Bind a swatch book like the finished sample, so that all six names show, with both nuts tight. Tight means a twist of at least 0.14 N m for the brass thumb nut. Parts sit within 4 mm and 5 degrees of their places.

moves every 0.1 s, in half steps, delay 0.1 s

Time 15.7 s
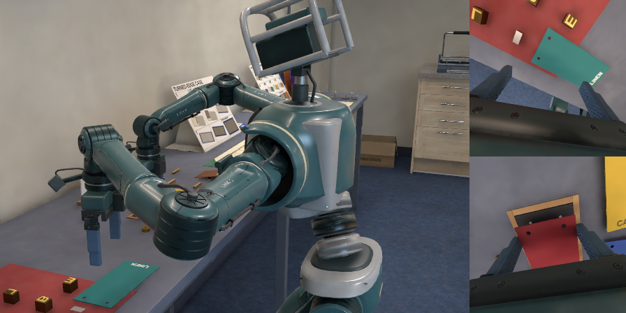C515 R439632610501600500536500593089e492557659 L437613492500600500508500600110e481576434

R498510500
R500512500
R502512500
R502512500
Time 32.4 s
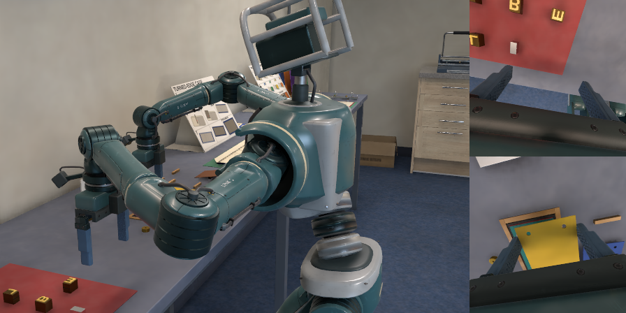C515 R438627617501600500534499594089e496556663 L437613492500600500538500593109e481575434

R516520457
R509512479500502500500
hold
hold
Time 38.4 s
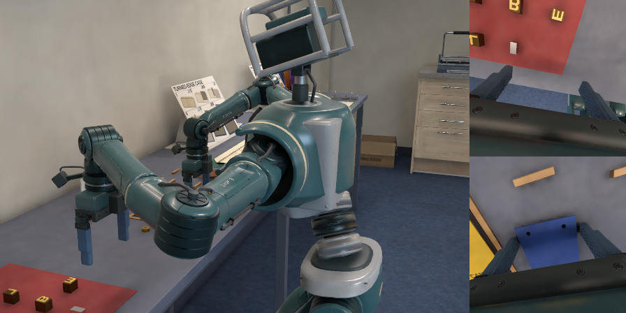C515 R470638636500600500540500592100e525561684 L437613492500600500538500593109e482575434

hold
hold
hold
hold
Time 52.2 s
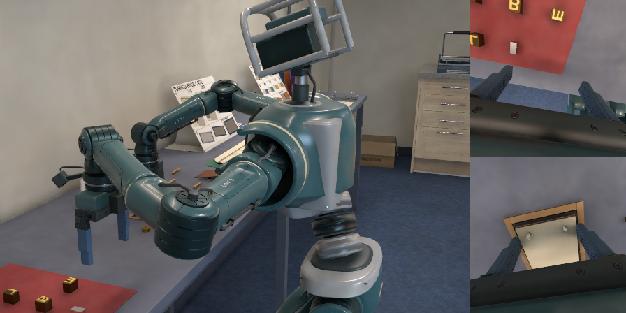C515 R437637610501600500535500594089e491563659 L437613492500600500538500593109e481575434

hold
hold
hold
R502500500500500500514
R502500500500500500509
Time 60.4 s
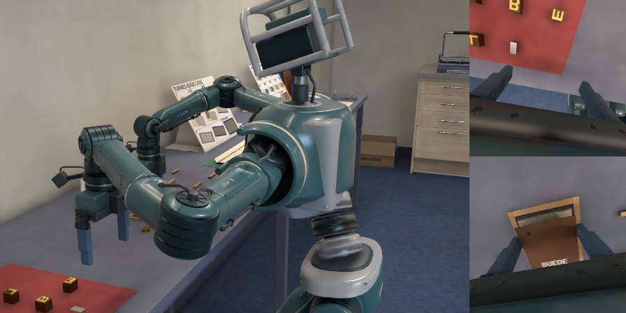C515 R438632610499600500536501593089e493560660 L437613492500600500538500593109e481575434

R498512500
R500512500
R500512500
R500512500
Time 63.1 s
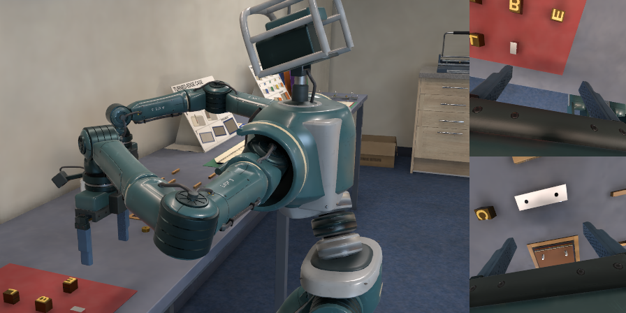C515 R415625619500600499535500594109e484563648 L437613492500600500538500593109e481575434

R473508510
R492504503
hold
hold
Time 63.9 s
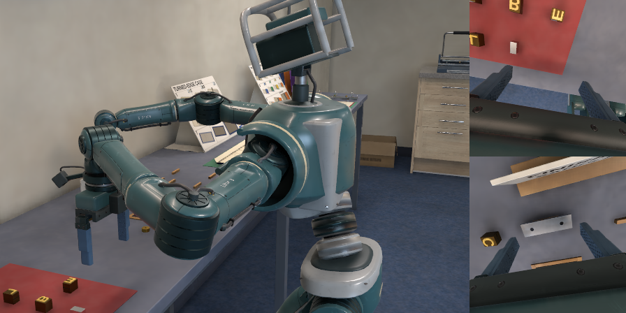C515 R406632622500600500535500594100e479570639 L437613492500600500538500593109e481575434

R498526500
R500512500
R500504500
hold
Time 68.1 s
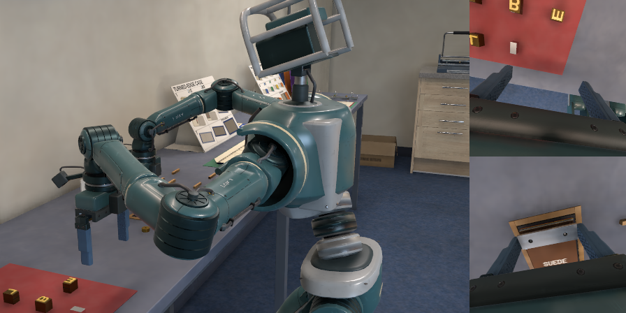C515 R435634611500600500536500593089e491562659 L437613492500600500538500593109e481575434

R500512500
R500512500
R500510500
R500500500
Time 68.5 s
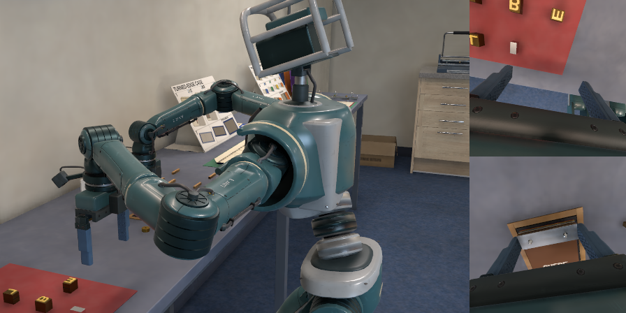C515 R435636611500600499536501593089e491563659 L437613492500600500538500593109e481575434

hold
hold
hold
hold
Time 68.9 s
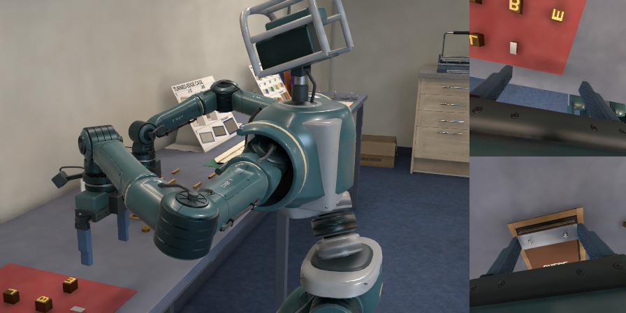C515 R435636611500600500536500593089e491563659 L437613492500600500538500593109e481575434

hold
R502500500500500500514
R502500500500500500509
hold
hold
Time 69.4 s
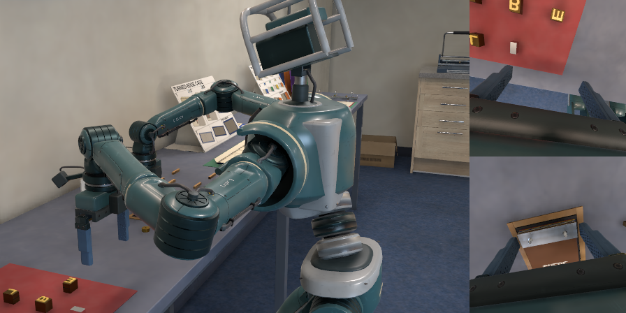C515 R435636611500600500536500593098e491563659 L437613492500600500538500593109e481575434

R498492500
R499466494
R498442486500490500511
R499448476500458500500
R498470470500426500500
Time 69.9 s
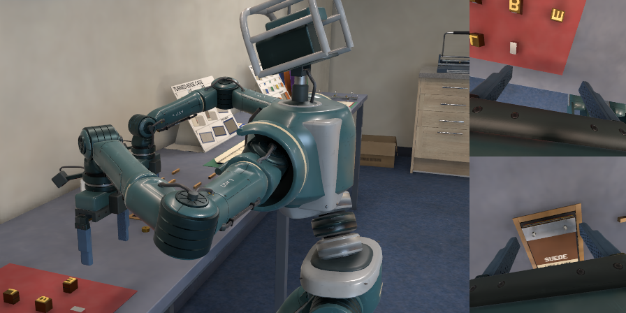C515 R435629610500600500533500594100e491559658 L437613492500600500538500593109e481575434

R498484468498410498500
R498492470498408498500
R498496472500408500500
R498498472500408502500
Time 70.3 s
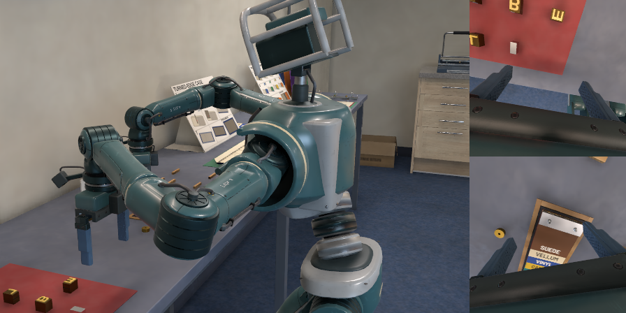C515 R435624603501600500473501596109e489560655 L437613492500600500538500593109e481575434

R498500472500410500500
R499500474498408500500
R499500474498408500500e490504485
R499502474500408500500e490502483
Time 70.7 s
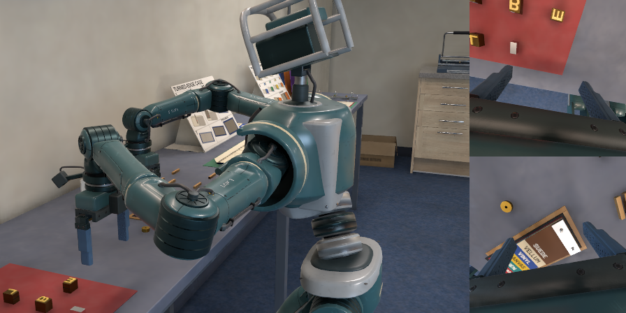C515 R434624597500600500418500557109e486562652 L437613492500600500538500593109e481575434

R499502476500408500500
R499502476498408500500
R499502476498408500500
R499502474500408500500
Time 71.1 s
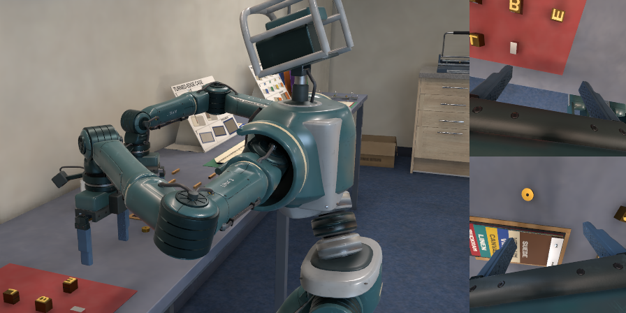C515 R434624592500600500400500492109e484563649 L437613492500600500538500593109e481575434

R499504474500408500500
R499504474500406500500
R498504472500408500500
R498506472500410500500
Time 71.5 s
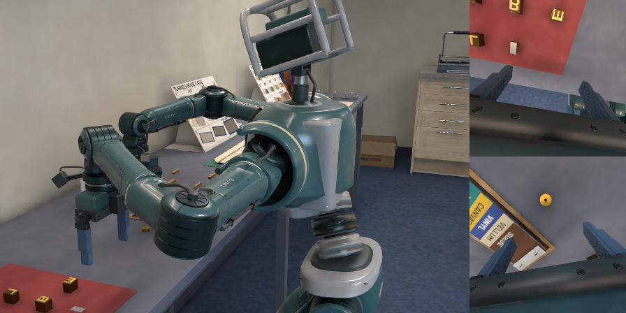C515 R434625586500600500429500430109e482566645 L437613492500600500538500593109e481575434

R498508472498408500500
R498506470498408500500
R497508466500410500500
R498508468500422500500
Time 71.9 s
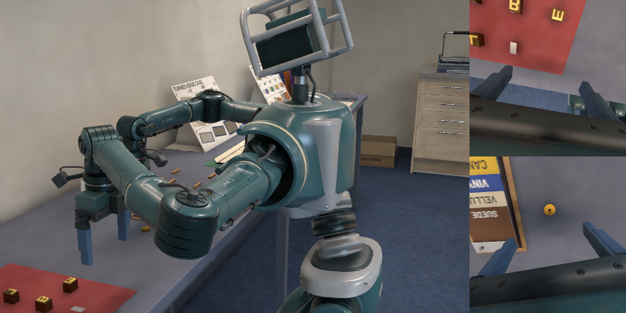C515 R434626580500600500489500401109e480568640 L437613492500600500538500593109e481575434

R500506482500454500500
hold
R500500500500498500500
hold
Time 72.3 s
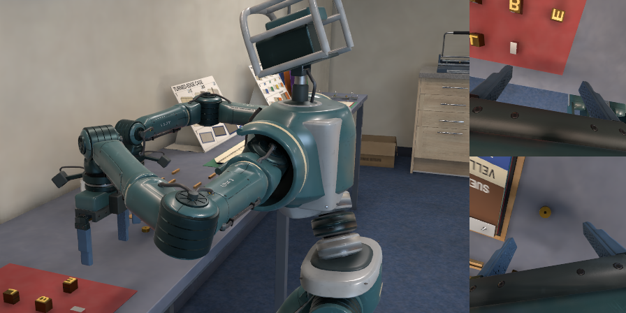C515 R434628576500600500526500403109e478569637 L437613492500600500538500593109e481575434

hold
R510508503500500500460
R523516505500500500460
R525524507500502500460
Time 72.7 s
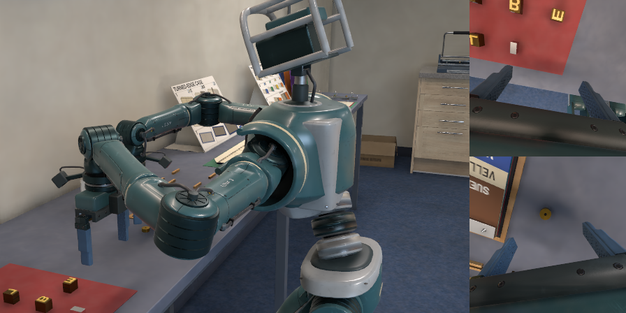C515 R435629576500600500526500404103e479570637 L437613492500600500538500593109e481575434

R521526505500502500460
R517528504500500500460
R512530502500500500460e503506508
R508530501500500500463
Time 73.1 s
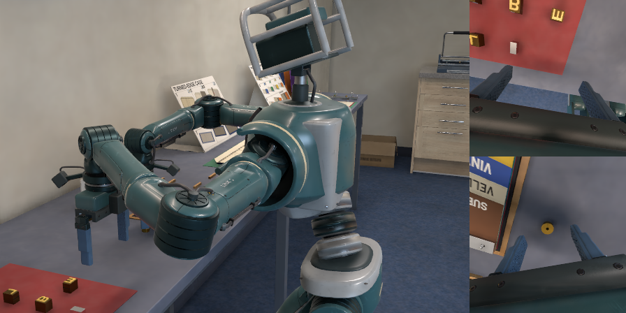C515 R439634577500600500526500403067e480572641 L437613492500600500538500593109e481575434

R502528500
R500520500
R500510500
hold
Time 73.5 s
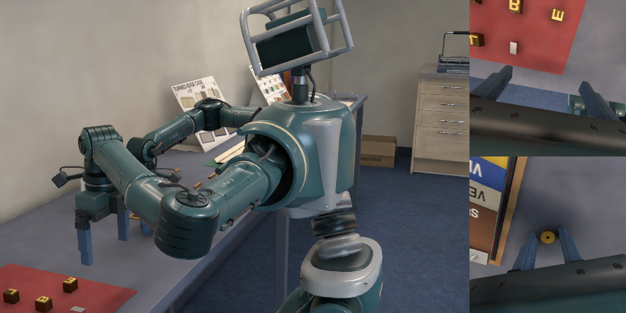C515 R440639577500600500526500403034e480574641 L437613492500600500538500593109e481575434

hold
R500502500500500500475
hold
hold
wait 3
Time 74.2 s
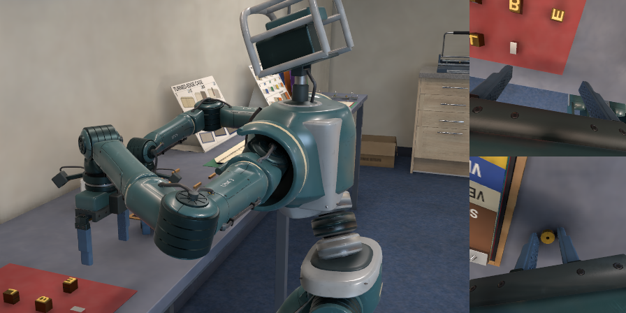C515 R440640577500600500526500403026e480574641 L437613492500600500538500593109e481575434

hold
hold
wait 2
R500476502
R499450504
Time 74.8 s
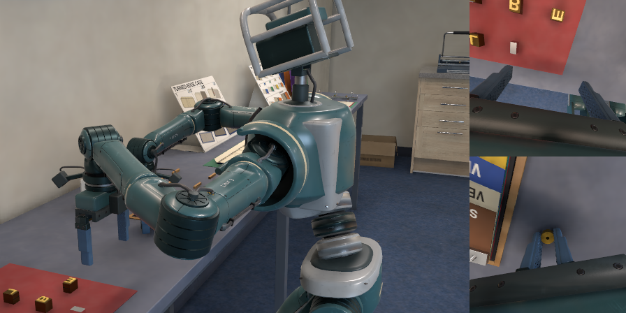C515 R440640577500600500526500403020e480574641 L437613492500600500538500593109e481575434

R491428519500494500500
R483428539500488498500
R472456562500484498500
R464490579500480500500
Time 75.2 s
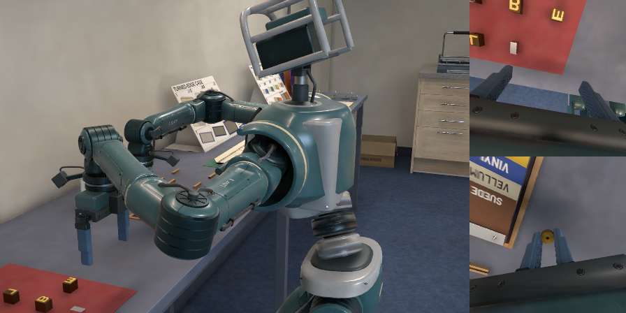C515 R438627581500600500530500405020e481568644 L437613492500600500538500593109e481575434

R465514581500480500500
R471522570500484500500
R477522556500488500500
R483516539500492502500
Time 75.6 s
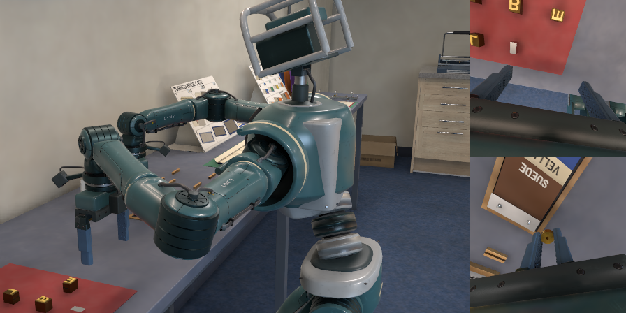C515 R431627598500600499543499410020e485569651 L437613492500600500538500593109e481575434

R491510519
R497504506
hold
hold
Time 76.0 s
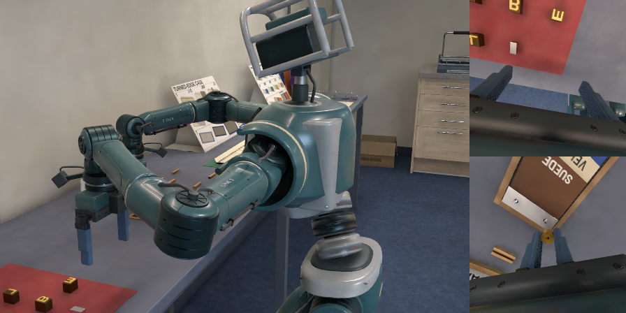C515 R428630603500600500546500411020e486571652 L437613492500600500538500593109e481575434

R502500502
R506502503
R510504503
R510504503
R509504505
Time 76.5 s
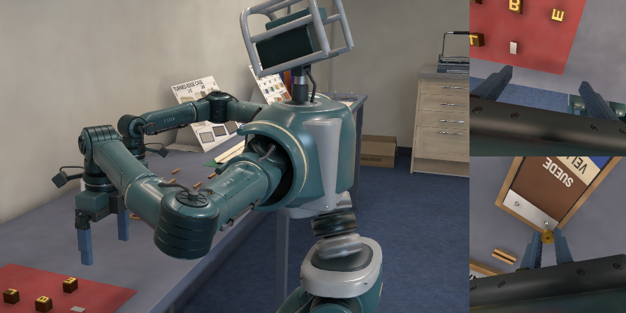C515 R429630603499600500546500411020e486571654 L437613492500600500538500593109e481575434

R511504505
R511504505
R511504505
R508506503
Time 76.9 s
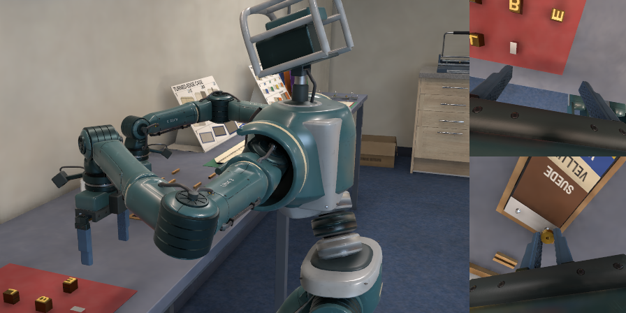C515 R432631604499600500546500411020e488571655 L437613492500600500538500593109e481575434

R502508502
R500510502
R500510500
R502510500
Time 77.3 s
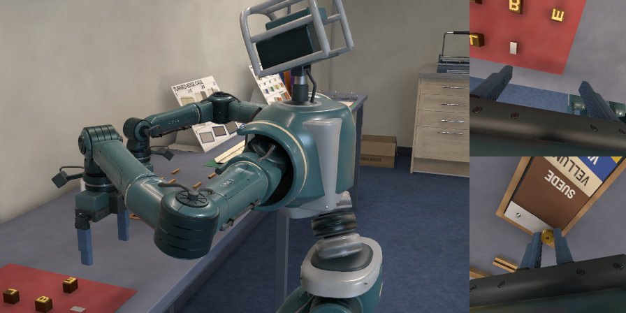C515 R432632605499600500546500411020e488572656 L437613492500600500538500593109e481575434

hold
R500500500
hold
hold
R500500500500532498500
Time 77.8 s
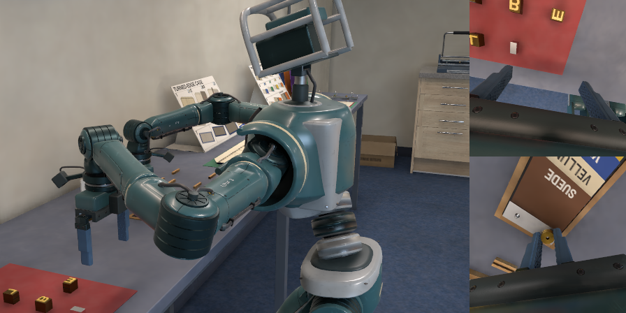C515 R433634605500600500546500411020e488572656 L437613492500600500538500593109e481575434

R500500500502576498500
R500500500502602500500
R500500498500608500500
R500500498500608500500e497490496
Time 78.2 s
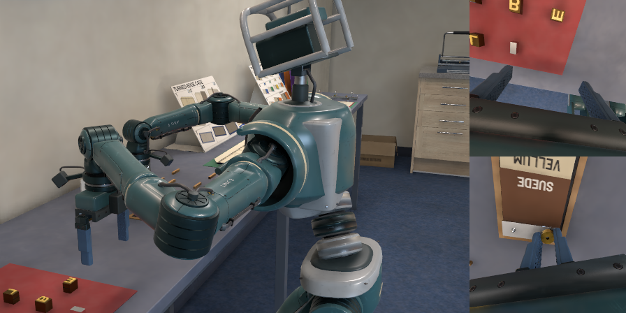C515 R433634605500600500491500400020e488572656 L437613492500600500538500593109e481575434

R500500498502608500500
R498500498502610500500
R498500500502610500500
R500500500500588500500
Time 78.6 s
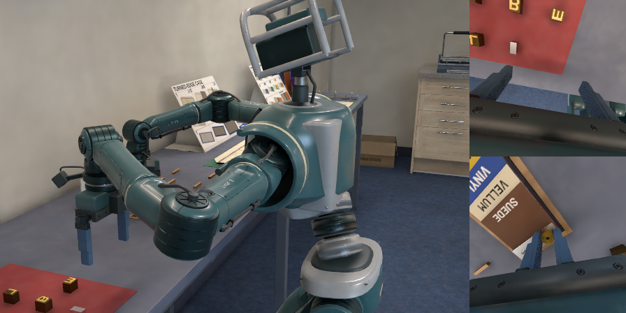C515 R432634605500600500422500438020e488571656 L437613492500600500538500593109e481576434

R500500500500560500500
R498500500502542500500
R498500500502536500500
R498500500500536500500
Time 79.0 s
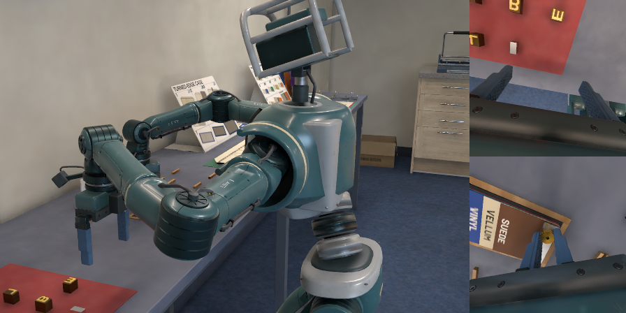C515 R432634605500600500403500477020e488570656 L437613492500600500538500593109e481576434

R500500500500536500500
R500500500500536500500
R500498500502536500500
R500498500502536500500
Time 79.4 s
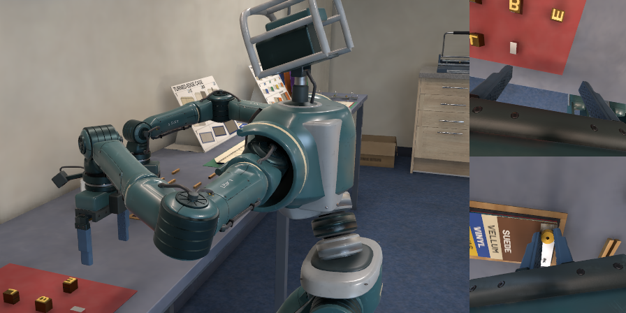C515 R432634605500600500400500505020e488570656 L437613492500600500538500593109e481576434

R500500500500536500500
R500500500500536500500
R500498500500536500500
R498498500500556500500
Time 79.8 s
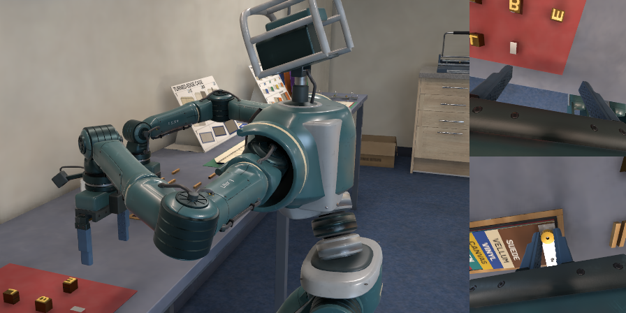C515 R432634605500600500405500532020e488570656 L437613492500600500538500593109e481576434

R498498500502584500500
R500500500502582500500e500490498
R500498500500558500500
R500498500500542500500
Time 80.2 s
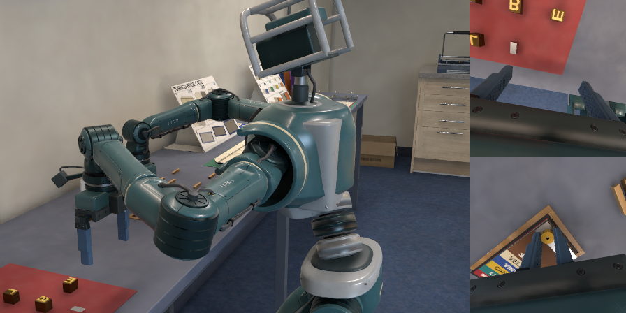C515 R432634605500600500434500575020e488569655 L437613492500600500538500593109e481575434

R500500500500484500500 L500500500
hold
hold
hold
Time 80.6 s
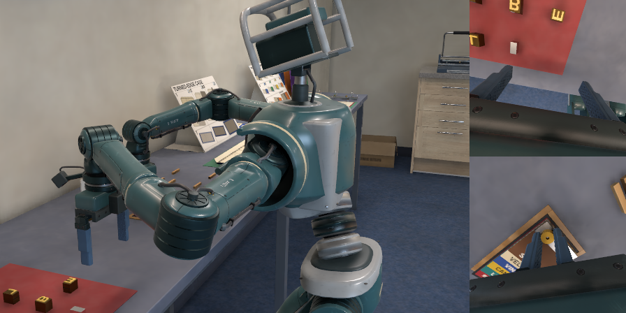C515 R432634605500600500432500573020e488569655 L437613492500600500538500593109e481575434

hold
R500500500500478500500
R500500500500454500500
R500500500500444500500
R500500500500448500500
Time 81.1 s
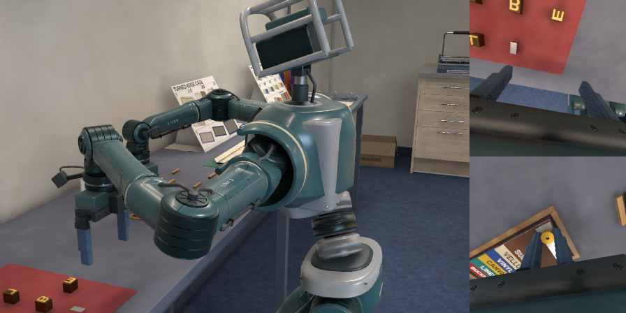C515 R432634605500600500418500557020e488569655 L437613492500600500538500593109e481575434

R500500500498466500500
hold
hold
hold
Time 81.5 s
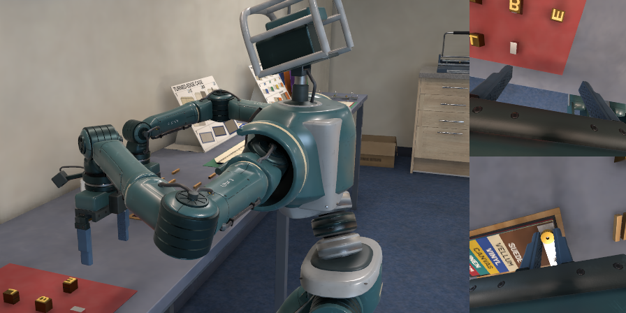C515 R432634605500600500408500539020e488570656 L437613492500600500538500593109e481575434

R500500500500500500515
R500500500500500500507
hold
hold
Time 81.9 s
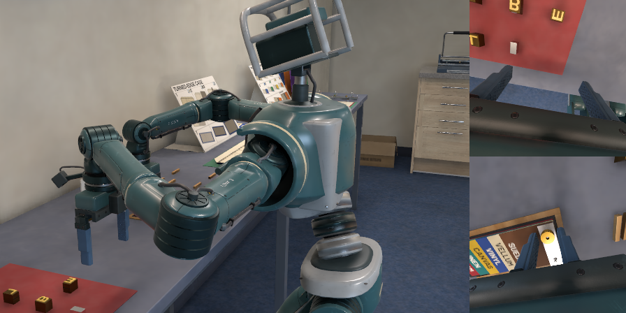C515 R432634605500600500408500539027e488570656 L437613492500600500538500593109e481575434

hold
hold
R500500500500454500500
R500500500500406500500
R500500500500388500500
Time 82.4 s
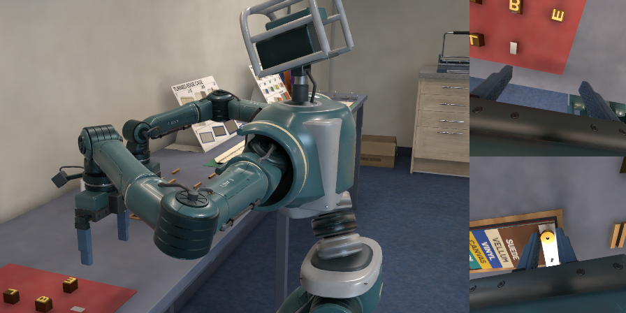C515 R432634605500600500401500516027e488570656 L437613492500600500538500593109e481575434

R500500500500390500500
R500500500500388498500
R500500500500388498500
R500498500498384500500
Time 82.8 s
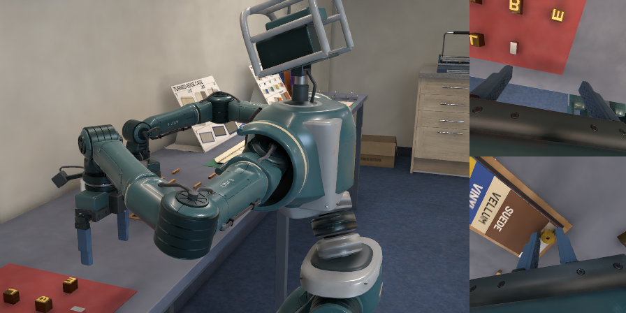C515 R432634605500600500421500438027e488571655 L437613492500600500538500593109e481575434

R500498500498386500500
R500500500500388500500e502496502
R500500500500386500500
R500498500500388498500
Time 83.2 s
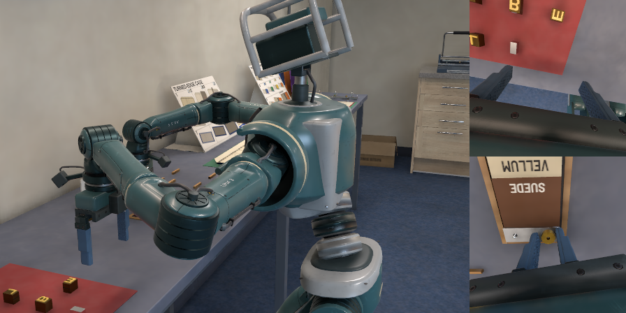C515 R432633605500600500494500400027e488572656 L437613492500600500538500593109e481575434

R500500500500394498500
R500500500500434500500
hold
R500500500500496500500
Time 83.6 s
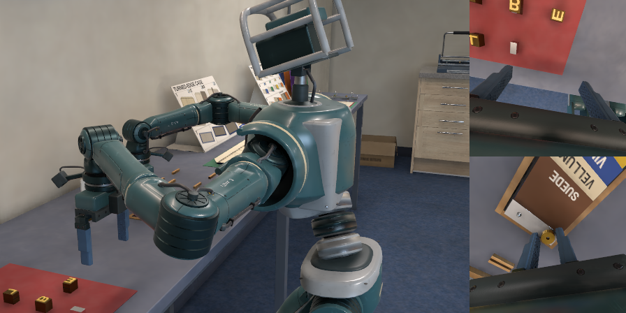C515 R432633605500600500553500415027e488572656 L437613492500600500538500593109e481575434

hold
hold
R500500500500548500483
R500500500500594500500
